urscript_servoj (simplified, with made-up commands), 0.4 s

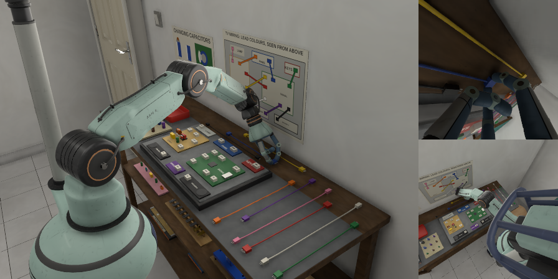R joints -17 67 57 -38 63 119, 646 65 12, 8 -53 -85, 12 -84 53, 27, tips 0 28 102, 15 8 148, -16 8 148. Torso joints 320. Base. Camera -118 -802 758, 43 76 -49, 84 -53 -8
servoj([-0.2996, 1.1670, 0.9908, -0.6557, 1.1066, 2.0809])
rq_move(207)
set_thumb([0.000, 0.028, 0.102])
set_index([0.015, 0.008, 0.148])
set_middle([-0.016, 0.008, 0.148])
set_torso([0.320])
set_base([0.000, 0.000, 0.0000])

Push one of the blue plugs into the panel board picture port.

servoj([-0.3158, 1.0965, 1.0666, -0.6892, 1.0975, 2.0262])
rq_move(235)
set_index([0.007, 0.005, 0.145])
set_middle([-0.008, 0.004, 0.145])
